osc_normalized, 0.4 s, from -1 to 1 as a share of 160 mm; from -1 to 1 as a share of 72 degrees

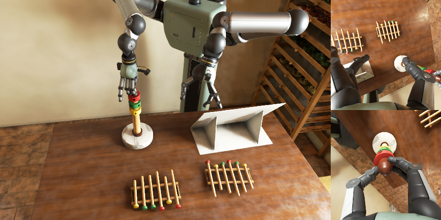R 586 10 337, 2 3 -100, 95 33 3, 24, tips 0 -22 144, 23 12 146, 0 19 146, -23 78 145. L 542 314 401, 48 0 -88, 41 -88 22, 78, tips 0 49 145, 23 -102 129, 0 -47 146, -23 -103 129. Base. Camera 1223 644 1036, -60 -42 -68, -59 81 2

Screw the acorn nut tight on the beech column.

[-0.013, -0.149, 0.238, 0.002, -0.009, 0.001, 0.58, 0.000, -0.055, 0.014, 0.000, 0.041, 0.007, 0.000, 0.044, 0.013, 0.000, 0.000, 0.000, 0.086, 0.456, -0.133, -0.166, 0.052, 0.329, 0.21, 0.000, -0.050, 0.000, 0.000, 0.000, 0.000, 0.000, 0.086, 0.000, 0.000, 0.000, 0.000, 0.000, 0.000, 0.000]
